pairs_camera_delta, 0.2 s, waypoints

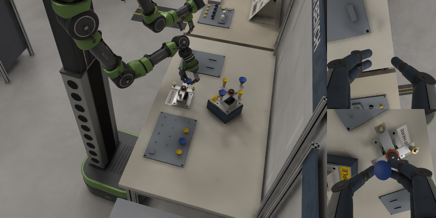R 138 -150 1699, -1 65 76, -80 -46 39, 19, tips 0 -17 143, 12 19 145, -12 18 145. L 143 -522 2087, -1 64 77, -84 -42 34, 36, tips 0 27 145, 12 -26 147, -12 -26 146. Base. Camera 1374, 1 -65 -76

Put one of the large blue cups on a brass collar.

R: position x=-1 y=-46 z=+40 rotation rx=+0.3 ry=-0.1 rz=+0.1 grip=-15 thumb thumb_x=+0 thumb_y=+13 thumb_z=-5 index index_x=+0 index_y=-13 index_z=-4 middle middle_x=+0 middle_y=-12 middle_z=-4 | L: position x=+0 y=+0 z=+0 grip=-1 thumb thumb_x=+0 thumb_y=+0 thumb_z=+0 index index_x=+0 index_y=+0 index_z=+0 middle middle_x=+0 middle_y=+0 middle_z=+0 | base forward=+0 left=+0 turn_left=+0.0
